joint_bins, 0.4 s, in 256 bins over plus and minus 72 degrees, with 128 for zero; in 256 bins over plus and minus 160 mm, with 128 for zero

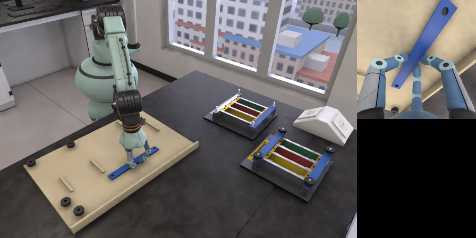R joints 30 61 61 3 55 -29, 563 -332 25, 0 0 -100, 100 -5 0, 26, tips 0 -28 147, 15 10 147, -14 10 148. Torso joints 322. Base. Camera 1165 -777 733, -54 61 -58, 75 66 0

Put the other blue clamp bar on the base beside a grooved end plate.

128 129 127 128 129 128 11 128 128 128 126 127 129 133 126 127 128 128 128 128
